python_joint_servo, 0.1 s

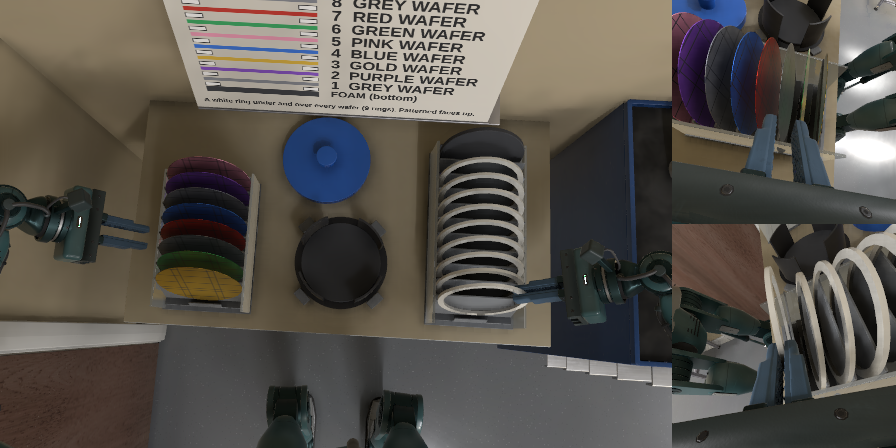R joints 66 76 -83 96 -39 73 -79, 382 -269 984, -15 82 -56, 96 -1 -28, 4. L joints 89 75 -101 81 -42 79 -92, 437 360 1007, -4 -71 -70, -100 0 5, 16. Torso joints 447. Base. Camera 309 29 1957, 17 1 -98, 6 -100 0
right.servo_j([1.149, 1.322, -1.455, 1.677, -0.678, 1.266, -1.372])
right.gripper.move(0.004)
left.servo_j([1.547, 1.301, -1.761, 1.422, -0.736, 1.376, -1.607])
left.gripper.move(0.016)
torso.move(0.447)
base.move(0.000, 0.000, 0.000)

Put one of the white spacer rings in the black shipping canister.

right.servo_j([1.166, 1.353, -1.399, 1.688, -0.584, 1.289, -1.374])
right.gripper.move(0.000)
